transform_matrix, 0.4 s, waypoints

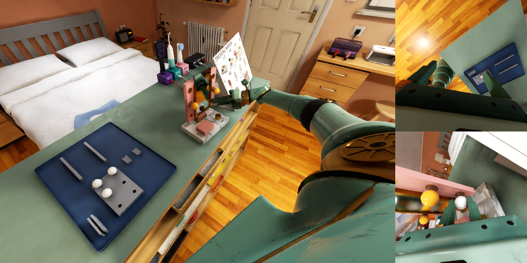R 573 -489 107, 71 60 -36, 14 -62 -77, 28. L 371 369 393, 1 0 -100, 87 -50 0, 110. Base. Head -36 47. Camera 116 -47 577, 55 -40 -73, -59 -81 0
right matrix: 0.687 0.137 0.714 0.573 -0.500 -0.623 0.601 -0.489 0.527 -0.770 -0.359 0.107; gripper: 0.028
left matrix: 0.496 0.868 0.006 0.371 0.868 -0.496 0.004 0.369 0.006 0.003 -1.000 0.393; gripper: 0.110
base: 0.000 0.000 0.000
head: -0.627 0.821

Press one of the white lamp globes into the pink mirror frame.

right matrix: 0.689 0.135 0.712 0.573 -0.500 -0.623 0.602 -0.490 0.525 -0.770 -0.362 0.107; gripper: 0.042
left matrix: 0.496 0.868 0.006 0.371 0.868 -0.496 0.004 0.370 0.006 0.003 -1.000 0.393
